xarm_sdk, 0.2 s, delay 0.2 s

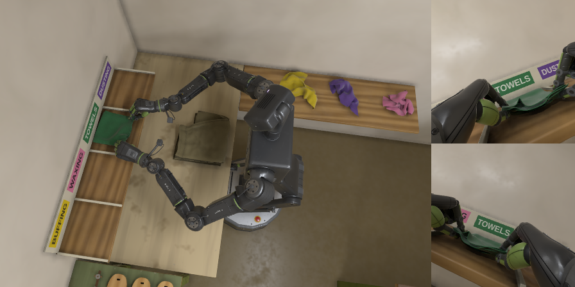R 667 -84 1090, 71 40 -59, 64 0 77, 0, tips 15 34 126, 17 50 125, 7 45 62, -10 43 56, -22 42 51. L 693 49 1090, 70 -41 -58, -64 1 -77, 0, tips 13 -35 126, 18 -50 125, 6 -45 63, -10 -43 56, -22 -42 51. Base. Camera 187 514 2457, 4 -36 -93, -99 -13 1
right.set_servo_cartesian([666.8, -84.4, 1089.7, 127.3, -14.9, 108.3])
right.set_gripper_position(0)
right.move_thumb(14.6, 34.3, 125.5)
right.move_index(16.7, 50.5, 125.3)
right.move_middle(6.6, 45.0, 62.5)
right.move_ring(-10.1, 43.0, 55.8)
right.move_little(-21.7, 41.6, 50.6)
left.set_servo_cartesian([692.7, 48.9, 1089.6, -127.2, -14.9, -109.6])
left.set_gripper_position(0)
left.move_thumb(13.0, -35.0, 125.5)
left.move_index(18.3, -49.9, 125.3)
left.move_middle(6.2, -44.8, 62.8)
left.move_ring(-10.1, -42.7, 55.7)
left.move_little(-22.0, -41.7, 51.0)
base.move(0.0, 0.0, 0.0)

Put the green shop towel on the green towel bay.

right.set_servo_cartesian([666.4, -84.3, 1090.2, 127.3, -14.9, 108.4])
right.set_gripper_position(11)
right.move_thumb(14.8, 31.0, 123.9)
right.move_index(15.6, 62.3, 125.5)
right.move_middle(6.6, 43.8, 70.3)
right.move_ring(-10.1, 40.9, 61.5)
right.move_little(-20.8, 40.0, 55.8)
left.set_servo_cartesian([693.0, 48.7, 1091.5, -127.1, -14.9, -109.6])
left.set_gripper_position(10)
left.move_thumb(15.4, -31.1, 123.9)
left.move_index(15.6, -62.3, 125.4)
left.move_middle(6.2, -43.3, 70.5)
left.move_ring(-10.1, -40.7, 61.7)
left.move_little(-21.0, -39.7, 56.0)
base.move(-0.1, 0.0, 0.0)
